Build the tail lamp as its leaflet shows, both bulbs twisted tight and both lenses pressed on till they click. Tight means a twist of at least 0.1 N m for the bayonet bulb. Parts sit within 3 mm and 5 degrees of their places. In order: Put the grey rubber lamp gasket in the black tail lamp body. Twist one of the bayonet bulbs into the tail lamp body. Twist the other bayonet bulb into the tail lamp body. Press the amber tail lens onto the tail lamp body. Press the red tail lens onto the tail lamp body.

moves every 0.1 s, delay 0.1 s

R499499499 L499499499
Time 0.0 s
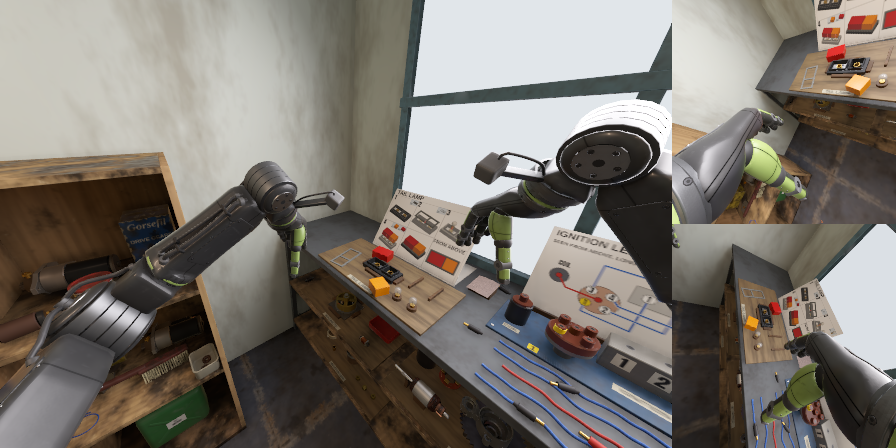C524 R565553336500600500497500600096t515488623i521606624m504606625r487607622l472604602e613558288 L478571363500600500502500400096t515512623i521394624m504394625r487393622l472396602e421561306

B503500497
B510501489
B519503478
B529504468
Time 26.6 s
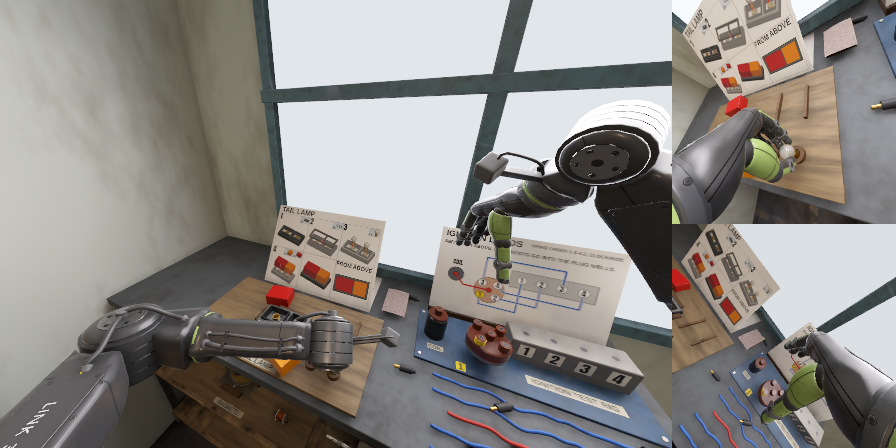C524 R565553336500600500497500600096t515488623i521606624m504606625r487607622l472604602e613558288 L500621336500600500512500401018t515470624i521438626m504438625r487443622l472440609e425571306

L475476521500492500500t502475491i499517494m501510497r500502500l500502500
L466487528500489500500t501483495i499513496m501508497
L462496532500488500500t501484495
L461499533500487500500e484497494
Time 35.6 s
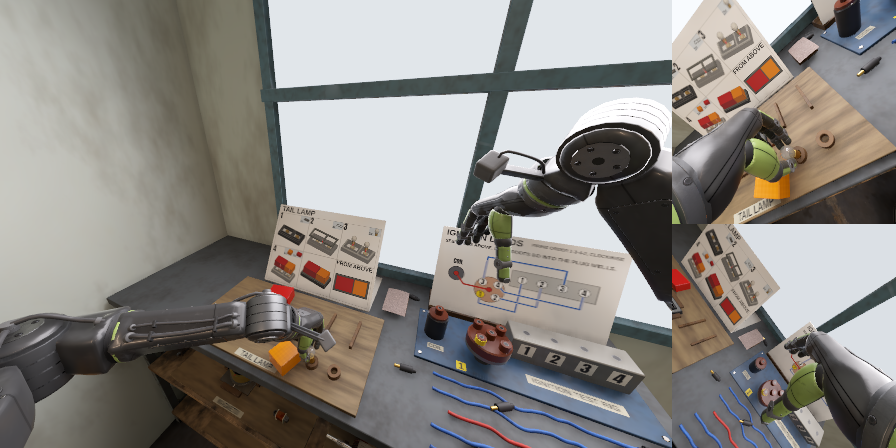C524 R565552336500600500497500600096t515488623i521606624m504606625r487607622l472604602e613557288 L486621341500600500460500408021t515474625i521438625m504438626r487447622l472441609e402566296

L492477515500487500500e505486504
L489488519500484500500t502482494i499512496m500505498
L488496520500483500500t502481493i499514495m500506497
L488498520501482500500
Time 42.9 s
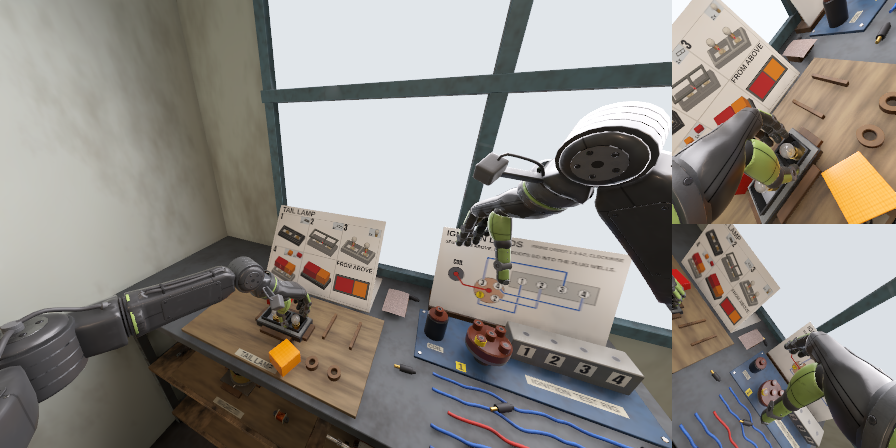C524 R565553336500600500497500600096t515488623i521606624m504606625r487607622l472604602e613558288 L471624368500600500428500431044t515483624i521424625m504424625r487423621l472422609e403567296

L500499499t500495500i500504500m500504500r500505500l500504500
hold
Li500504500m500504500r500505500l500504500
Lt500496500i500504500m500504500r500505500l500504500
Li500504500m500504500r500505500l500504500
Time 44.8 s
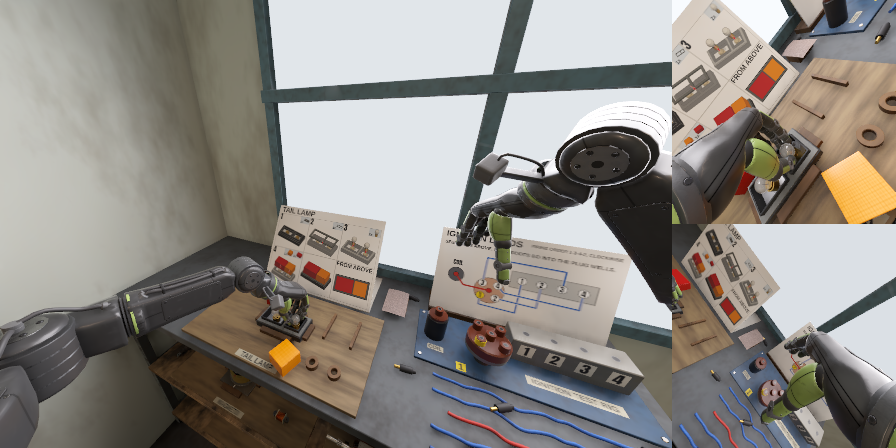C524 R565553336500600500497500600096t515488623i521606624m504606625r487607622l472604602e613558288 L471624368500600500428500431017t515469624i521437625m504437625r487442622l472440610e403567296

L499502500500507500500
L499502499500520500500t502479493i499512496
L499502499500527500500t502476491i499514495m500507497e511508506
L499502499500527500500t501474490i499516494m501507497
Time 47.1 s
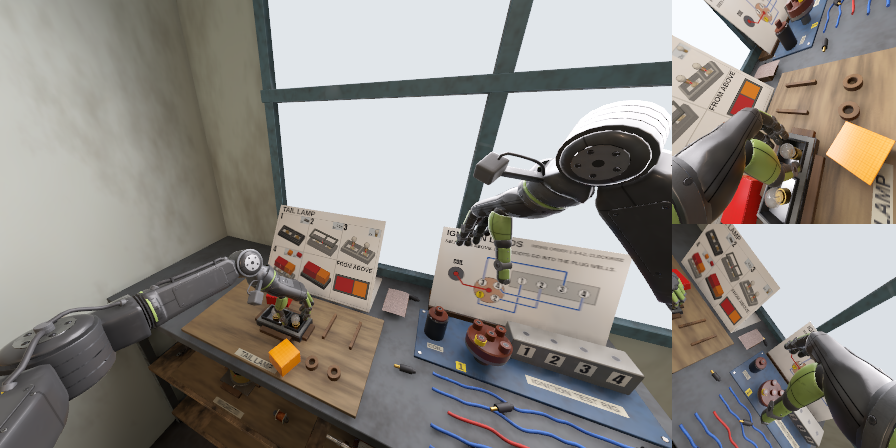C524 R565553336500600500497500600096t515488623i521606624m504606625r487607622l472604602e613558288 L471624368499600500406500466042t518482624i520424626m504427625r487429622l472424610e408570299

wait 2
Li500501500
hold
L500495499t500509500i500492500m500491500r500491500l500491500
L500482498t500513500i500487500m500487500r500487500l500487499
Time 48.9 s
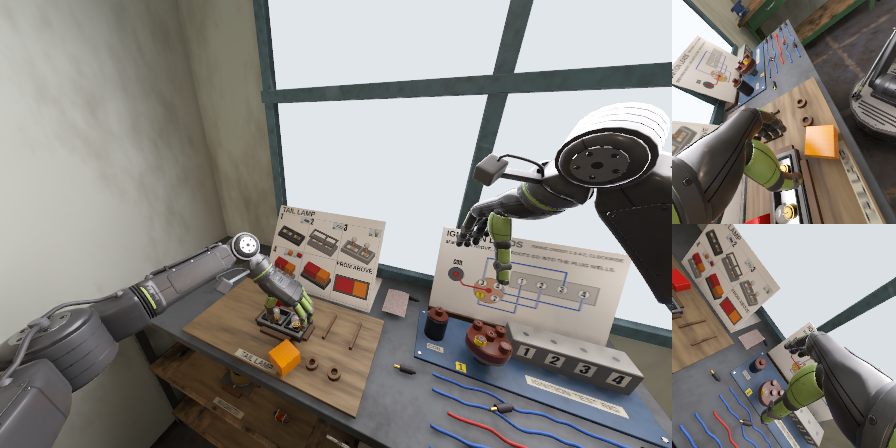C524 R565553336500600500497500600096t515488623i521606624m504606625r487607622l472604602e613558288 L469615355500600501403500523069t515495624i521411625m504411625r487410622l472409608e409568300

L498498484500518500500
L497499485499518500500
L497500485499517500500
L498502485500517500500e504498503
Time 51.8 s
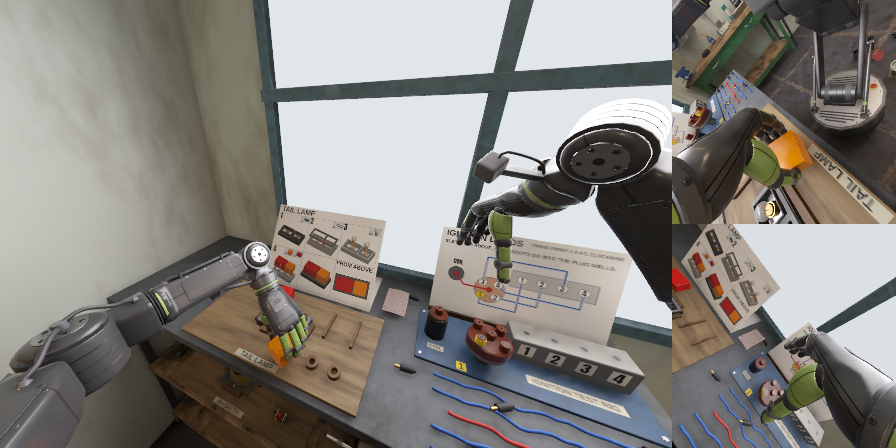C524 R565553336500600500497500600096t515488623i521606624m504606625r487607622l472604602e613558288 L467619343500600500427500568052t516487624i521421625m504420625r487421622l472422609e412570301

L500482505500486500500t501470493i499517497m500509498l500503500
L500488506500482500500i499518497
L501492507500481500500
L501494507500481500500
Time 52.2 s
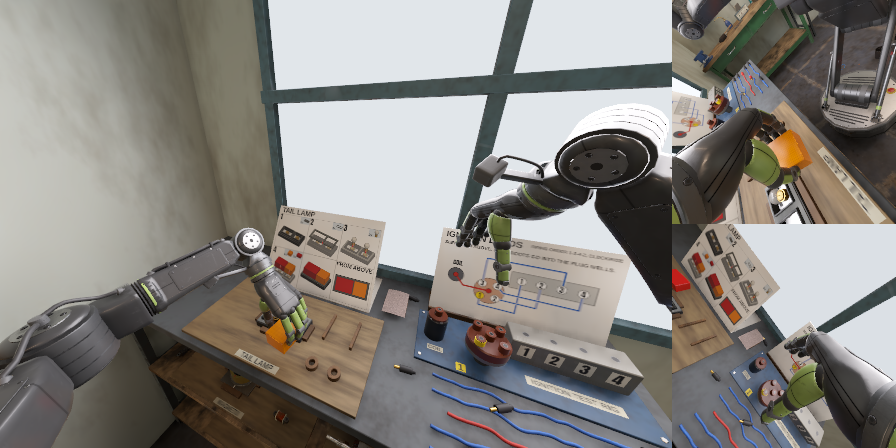C524 R565553336500600500497500600096t515488623i521606624m504606625r487607622l472604602e613558288 L468611346500600500415500553050t516486624i521420625m503420625r488421622l472424609e409567300

L502495506500482500500e491496495
L501497507500482500500
L501498507500482500500
L501499508501481499500
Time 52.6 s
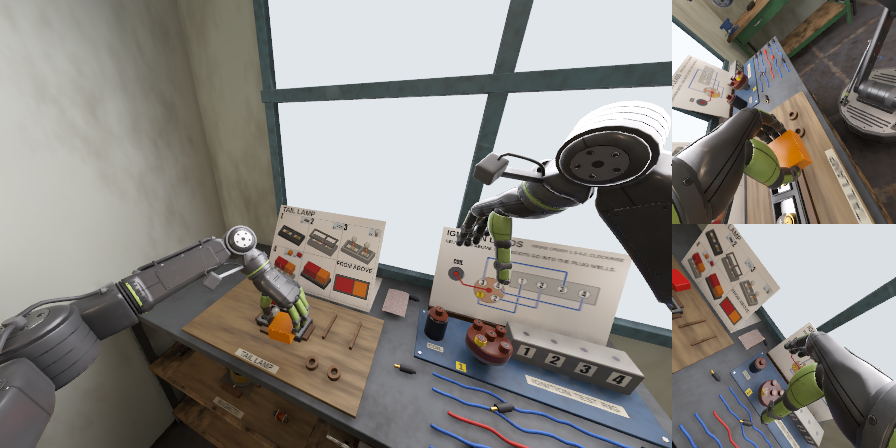C524 R565553336500600500497500600096t515488623i521606624m504606625r487607622l472604602e613558288 L468609349499600500404499528050t516485624i520420625m503420625r488421622l472425609e406565298

L502500508501481499500
L502499507500482500500
L501499507500482500500
L501499507501482500500t499471493i500518497m501509498e494495497
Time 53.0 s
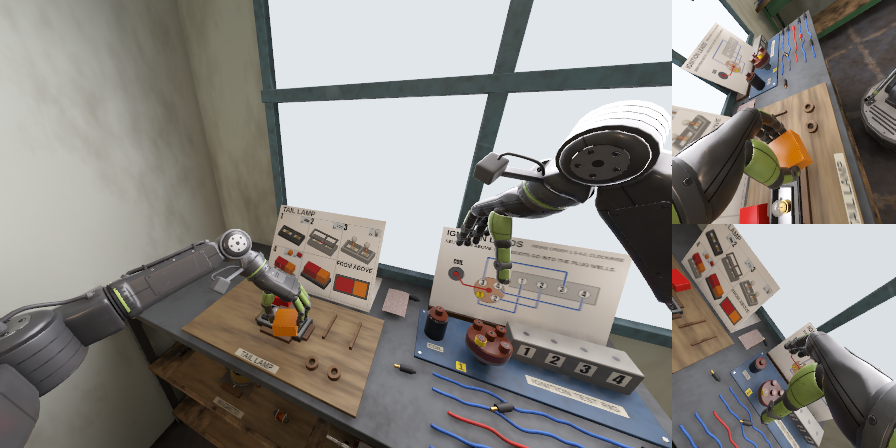C524 R565553336500600500497500600096t515488623i521606624m504606625r487607622l472604602e613558288 L469609353500600500400500501050t516485624i520420625m503420625r488421622l472425609e402565296

L501499507501481500500e494495496
L501498507500481500500e496496497
L502498507500482499500e496494497
L501501507500482500500
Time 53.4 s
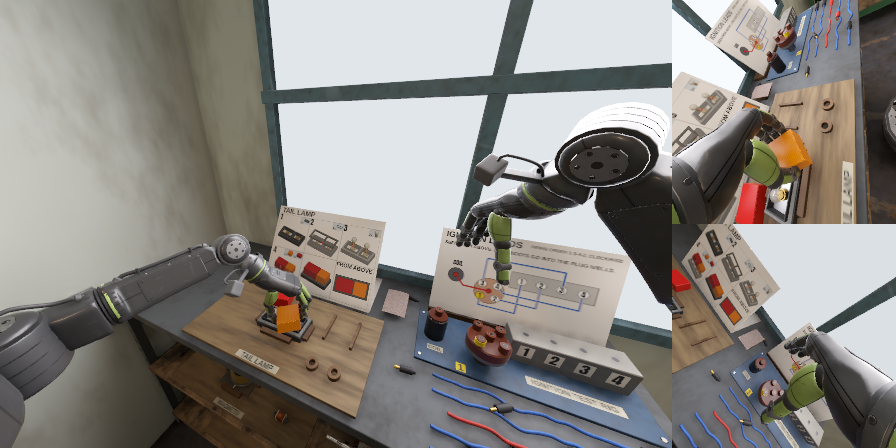C524 R565553336500600500497500600096t515488623i521606624m504606625r487607622l472604602e613558288 L470609356500600500404500473050t515486624i521421625m504420625r488420622l472425609e400564294

L501498507501482500500
L501498507501482500500
L501498507500481500500
L502498507500481500500
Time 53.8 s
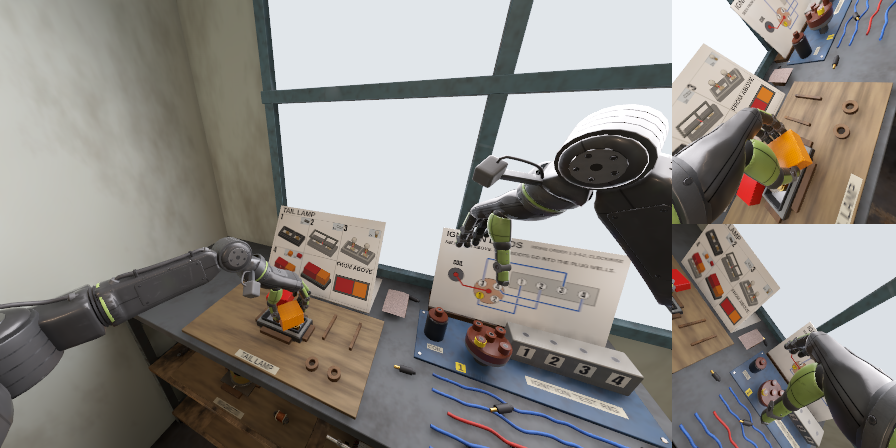C524 R565553336500600500497500600096t515488623i521606624m504606625r487607622l472604602e613558288 L471610360500600500414500448050t515486624i521421625m504420625r488420622l472425609e399562294

L502499507500482500500
L502499507501482500500
L501499507501481500500e505490503
L501499507500481500500
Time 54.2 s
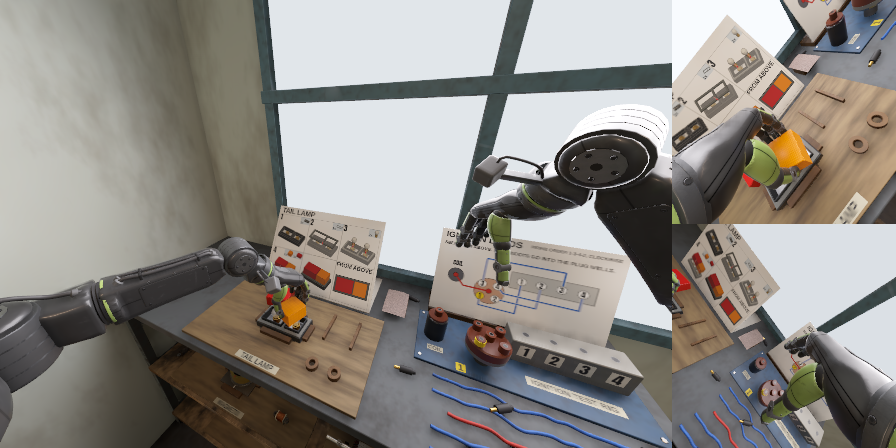C524 R565553336500600500497500600096t515488623i521606624m504606625r487607622l472604602e613558288 L471609363500600500429500429050t515486624i521421625m504420625r488420622l472425609e399559294

L501499507500482500500
L501502506500484500500
L501509505500487500500
L500510503500491500500
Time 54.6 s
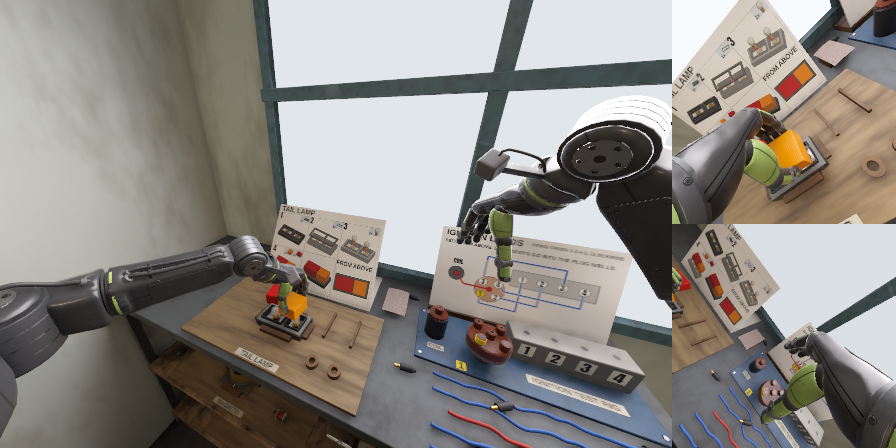C524 R565552336500600500497500600096t515488623i521606624m504606625r487607622l472604602e613557288 L472608367500600500453500411050t515486624i521421625m504420625r488420622l472425609e402555296

hold
hold
hold
L500508499
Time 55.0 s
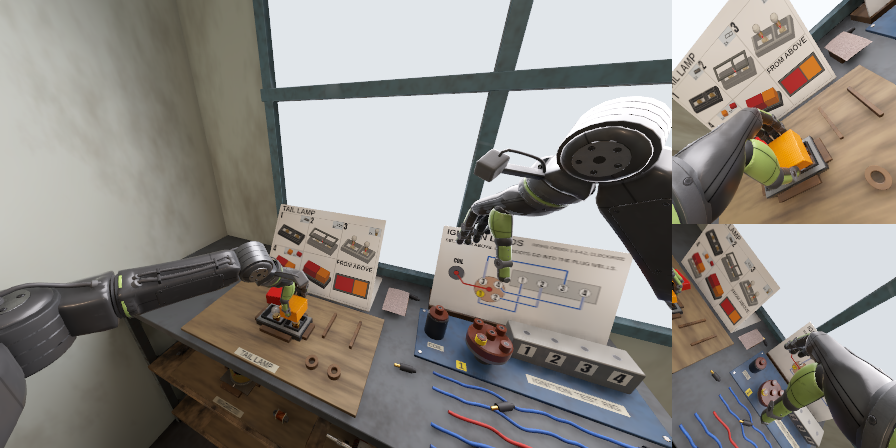C524 R565552336500600500497500600096t515488623i521606624m504606625r487607622l472604602e613557288 L472611368500600500461500408050t515486624i521421625m504420625r488420622l472425609e403556297

L500516499500501499500
L500518499
L499513500t501471493i500517497r500504500
L500511499
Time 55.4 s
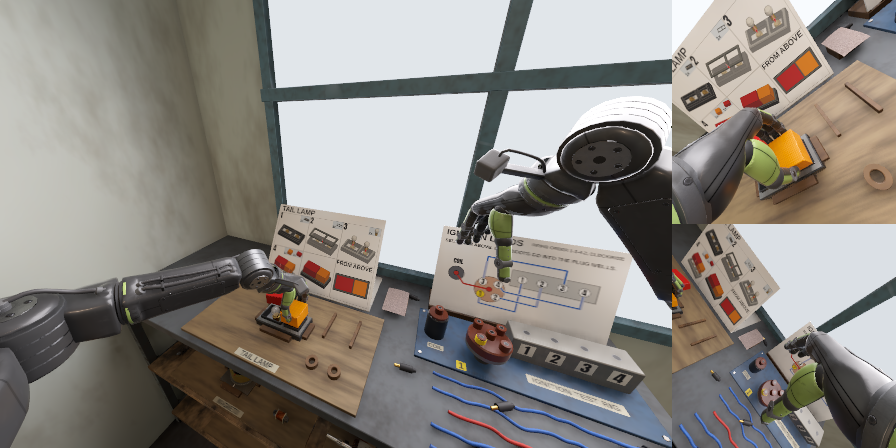C524 R565552336500600500497500600096t515488623i521606624m504606625r487607622l472604602e613557288 L472617368500600500460500408050t515486624i521421625m504420625r488420622l472425609e403559297

L499508498
L499508498
L499508499
hold
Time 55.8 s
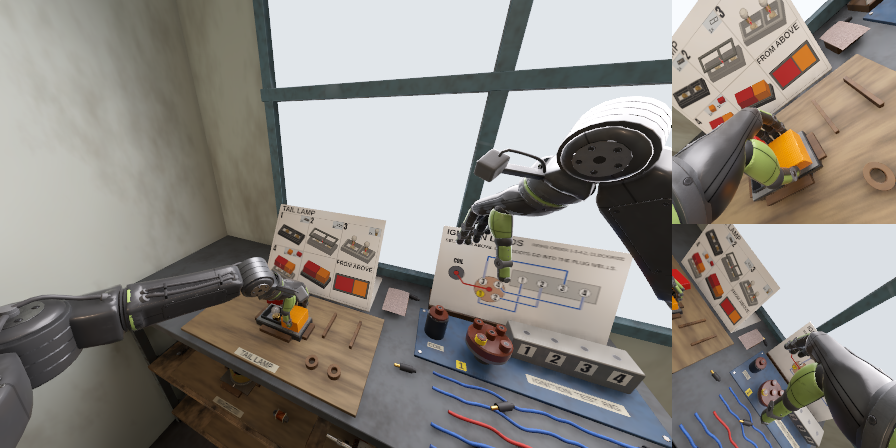C524 R565552336500600500497500600096t515488623i521606624m504606625r487607622l472604602e613557288 L472621368501600500460500408050t515486624i521421625m504420625r487420622l472425609e403561297

hold
hold
L499502499t501485498i500508499m500504499r500502500
L499500498t500499500i500499500m500500501r500499500
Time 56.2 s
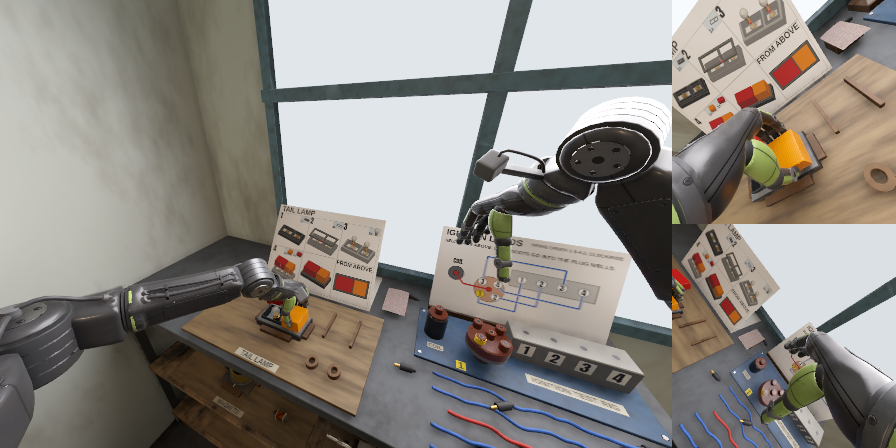C524 R565552336500600500497500600096t515488623i521606624m504606625r487607622l472604602e613557289 L472621368501600500460501408050t515486624i521421625m504421625r487420622l472425609e404562298

L499499498t500502500i500498500m500498500r500498500l500498500
Lt500504500i500496500m500496500r500496500l500495500
Lt500510500i500490500m500490500r500490500l500487500
Lm500490500r500492500l501488500
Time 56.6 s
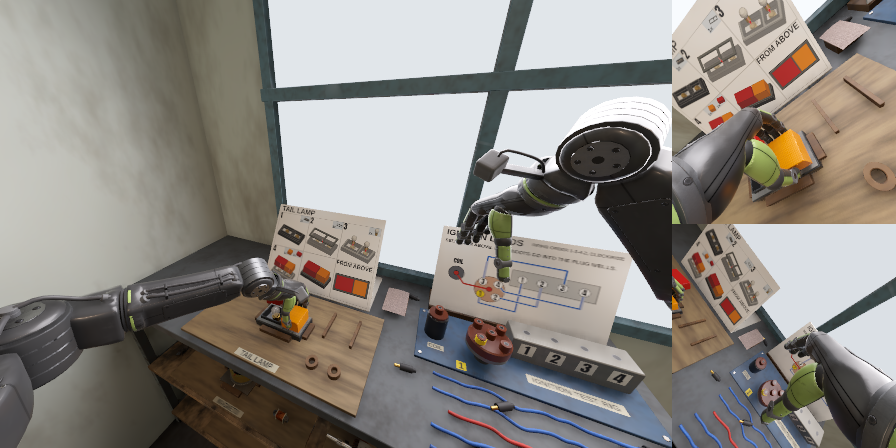C524 R565552336500600500497500600096t515488623i521606624m504606625r487607622l472604602e613557288 L472621368500600500460500408056t515489624i521418625m504418625r487418622l472423609e403561297

L500499499t500505500i500496500m500496500
L500496500t500497500r500503500l501500500
L497485504500499500500t500488500i499505500m500504500l500501500e502490501
L493474510500498500500t500496500m500504500
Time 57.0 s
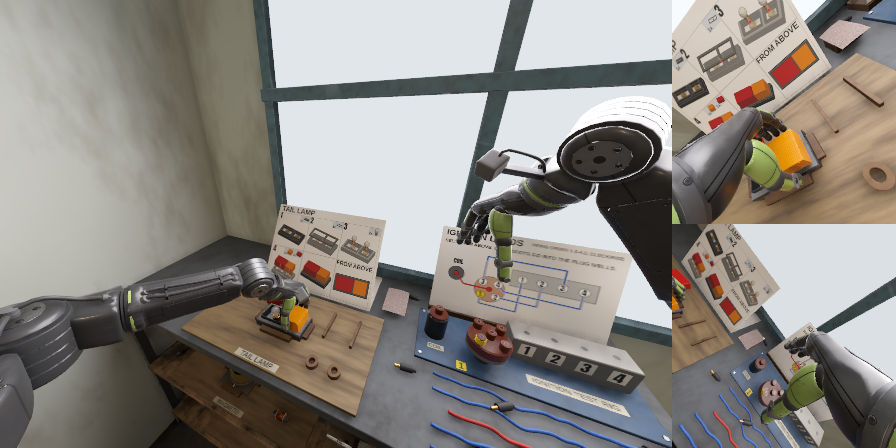C524 R565552336500600500497500600096t515488623i521606624m504606625r487607622l472604602e613557288 L472621368500600500460500408071t515496624i521410625m504410625r487411622l473412610e403561297

L485479523500495500500t500490500i500506500
L478493535500493500500t500503500i500501500l499496499
L474498541500492500500i500499500l499496499
L473498542501491501500l499496499
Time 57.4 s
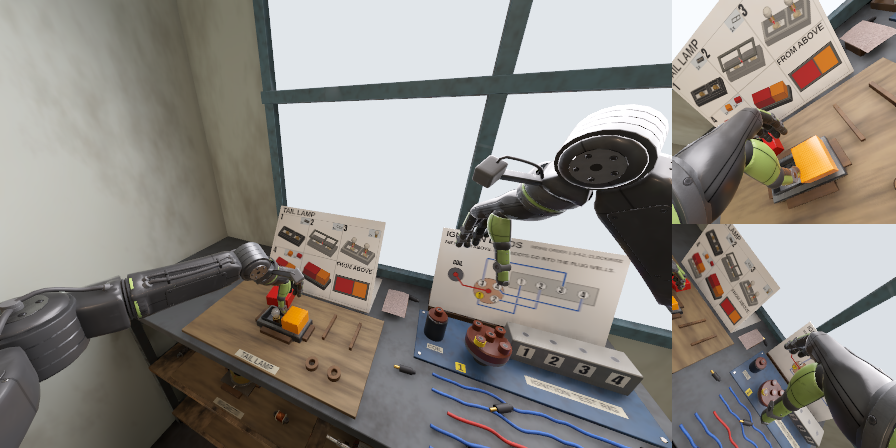C524 R565553336500600500497500600096t515488623i521606624m504606625r487607622l472604602e613558288 L467615377500600499466500406057t515487624i521416625m504414625r487414622l473414610e406560299

L474501538501492501500l499498499
L477504534501493500500
L485511523
L492516511501498501500
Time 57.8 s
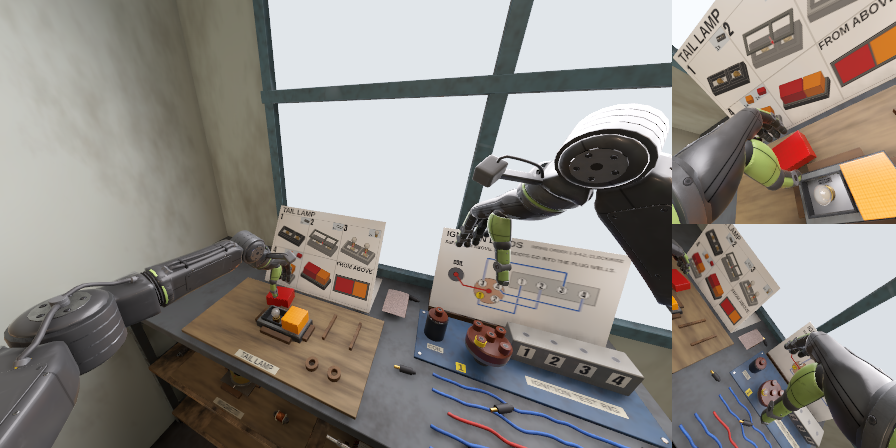C524 R565553336500600500497500600096t515488623i521606624m504606625r487607622l472604602e613558287 L456616394500600499477499403062t515492624i521415625m504414625r487414622l472413610e415562303

L497512503501499501500l500498499
hold
hold
hold
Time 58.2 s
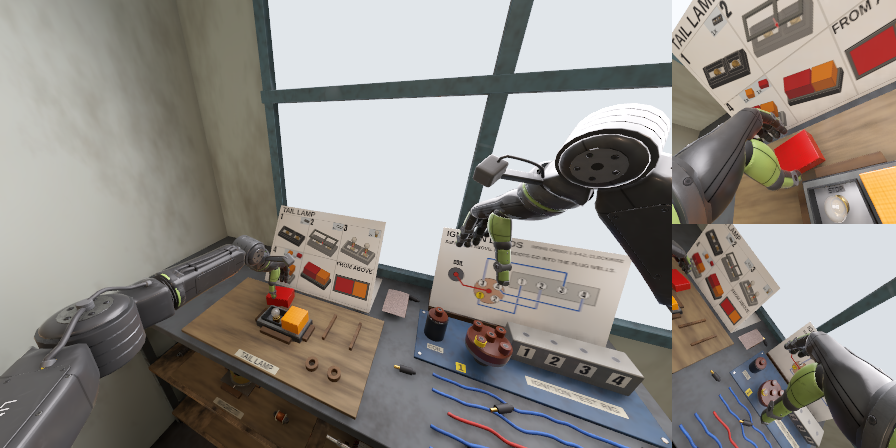C524 R565553336500600500497500600096t515488623i521606624m504606625r487607622l472604602e613558287 L454621397500600500479500402063t515492624i521415625m504414625r487414622l473415610e418565304

L501507499
L503514498
L503516498e505505502
L501512499
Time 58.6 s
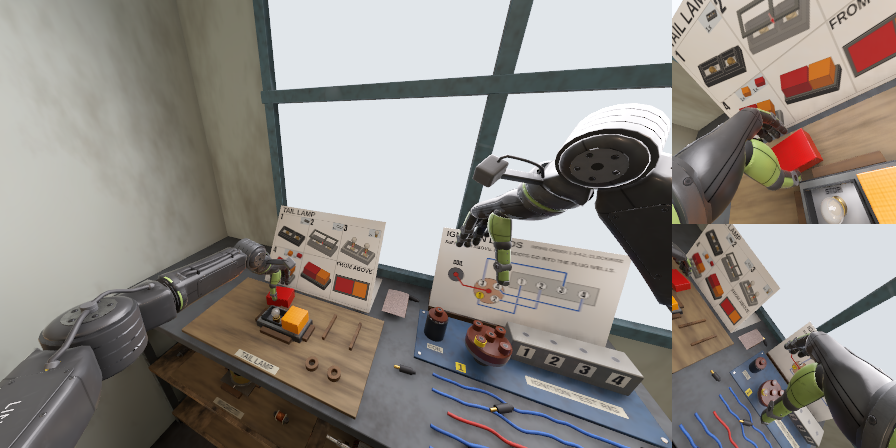C524 R565553336500600500497500600096t515488623i521606624m504606625r487607622l472604602e613558287 L454624397499600500479500402063t515492624i521415625m504414625r487414622l473415610e418567304

L500505499
hold
hold
hold
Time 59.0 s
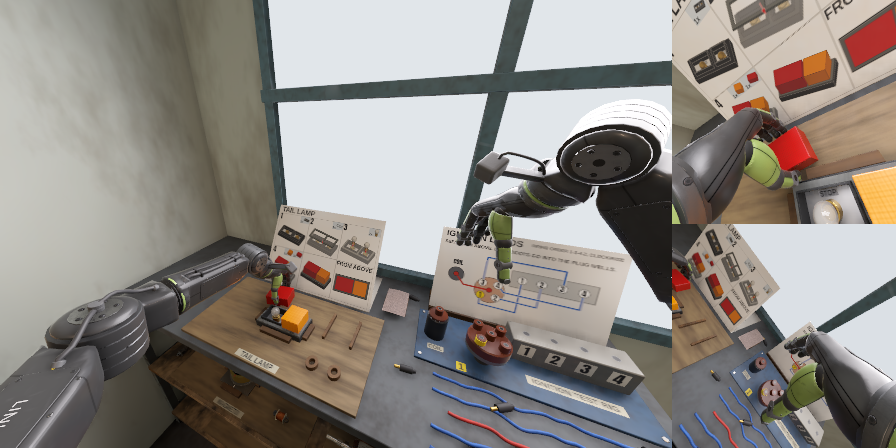C524 R565552336500600500497500600096t515488623i521606624m504606625r487607622l472604602e613558288 L455627397499600500479500402063t515492624i521415625m504414625r487414622l473415610e419567305

L499500499t500495500i500505500m500505500r500505500l499499499
Ll499499499
Lt500495500i500505500m500505500r500505500l499498499
Lt500496500i500505500m500505500r500505500l499497498
Lt500501500i501500500m500505500r500505500l499497498
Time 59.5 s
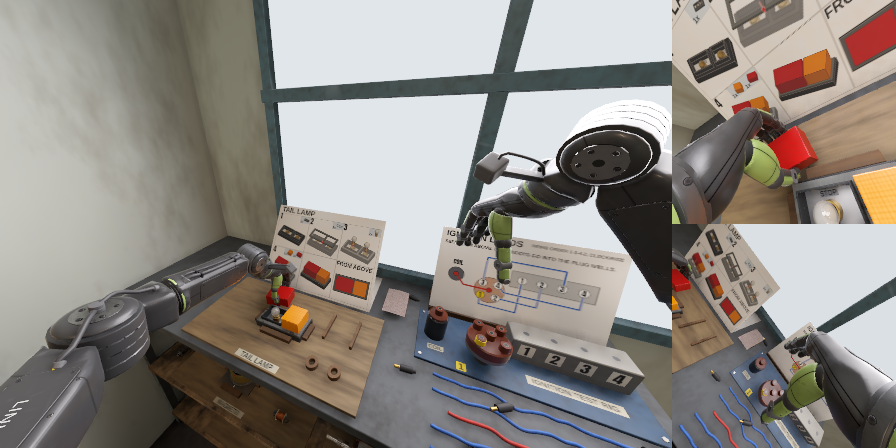C524 R565553336500600500497500600096t515488623i521606624m504606625r487607622l472604602e613558288 L455627397499600500479500402054t515488624i521419625m504419625r487419622l473417611e419567305

Lt500494500i500502500m500501500l499505498
Lt501482498i500507499m500502499r500502499
Lt501470494i499513498m500505498r500503499
L500490498t501470494i500515498m500507499
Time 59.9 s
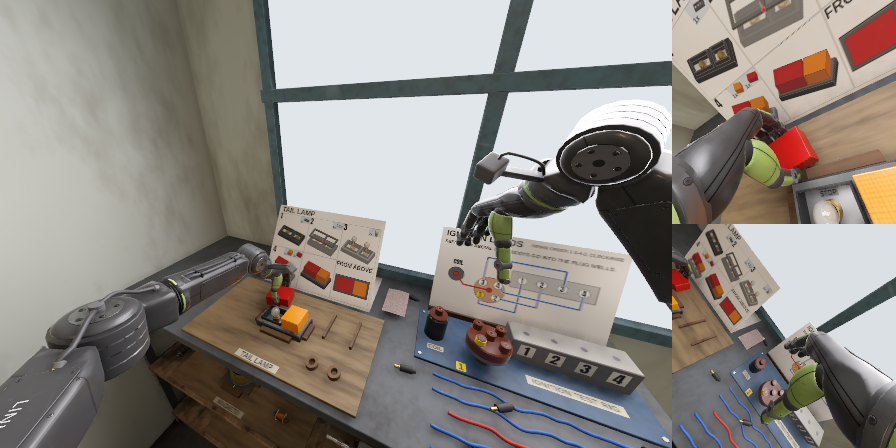C524 R565553336500600500497500600096t515488623i521606624m504606625r487607622l472604602e613558288 L455627397499600500479500402052t516488625i521420625m504420625r487421622l473423610e419567305

L500476498t501470493i500517497m500509498l500502500
L500464497
L501459493500501500500
L503464482500504500500t500471493
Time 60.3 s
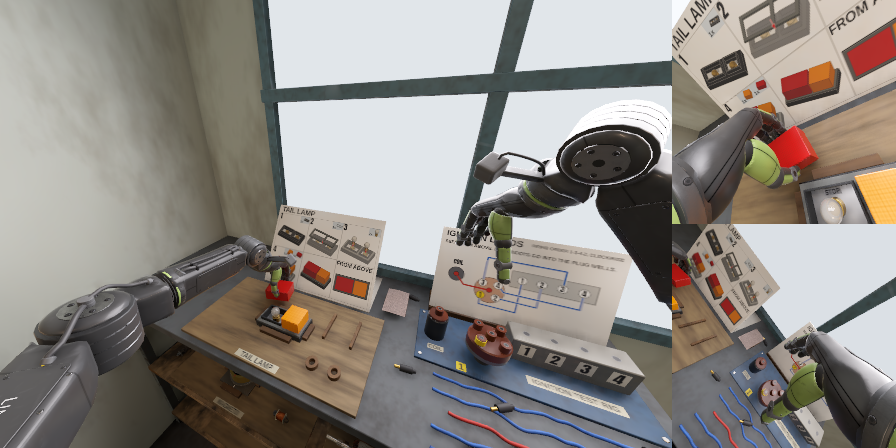C524 R565553336500600500497500600096t515488623i521606624m504606625r487607622l472604602e613558288 L455619397499600500479500402050t516486624i521420625m504420625r487421622l472424609e418563304

L503477467500508500500
L503490457500511500500e465491482
L503495455500511499500
L503502464499509499500
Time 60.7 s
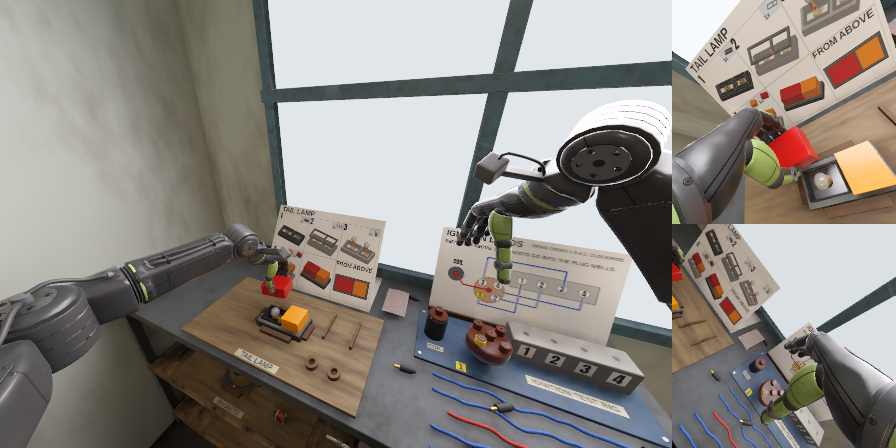C524 R565553336500600500497500600096t515488623i521606624m504606625r487607622l472604602e613558288 L456609388499600501471500404050t516486624i521420625m504421625r487421622l472425609e406557298

L502509478499506500500
L501510490
L500505496
hold
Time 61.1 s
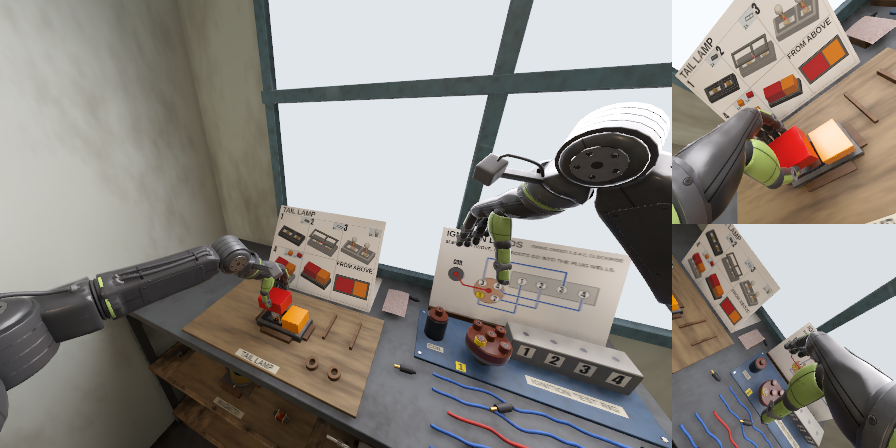C524 R565553336500600500497500600096t515488623i521606624m504606625r487607622l472604602e613558288 L457612375499600501460500408050t516486624i521420625m504421625r487421622l472425609e399558294

hold
hold
hold
L499508499500502499500
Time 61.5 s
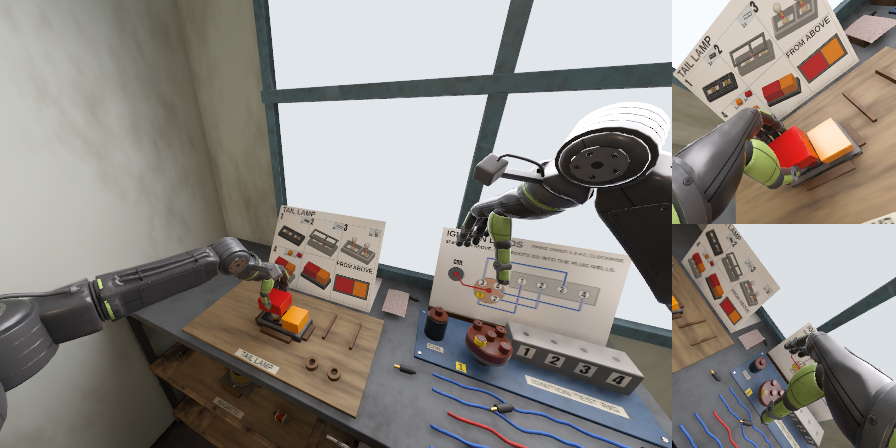C524 R565553336500600500497500600096t515488623i521606624m504606625r487607622l472604602e613558288 L457612375499600500460500408050t516486624i521420625m504421625r487421622l472425609e399558294

L498516499499504499500
L497519499499503500500
L499515499t499471493r501504499
L499512498
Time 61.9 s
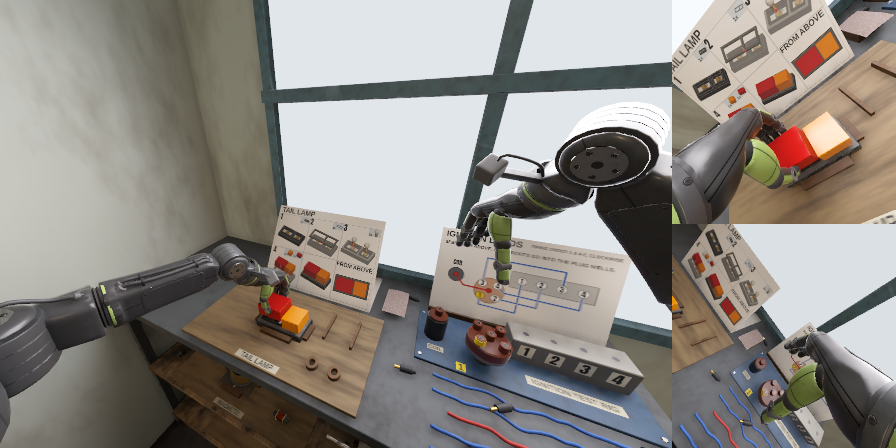C524 R565553336500600500497500600096t515488623i521606624m504606625r487607622l472604602e613558288 L457618375500600499457499410050t516486624i521420625m504421625r487421622l472425609e399562294

L499509498
L499508499
L499507499
L499506498
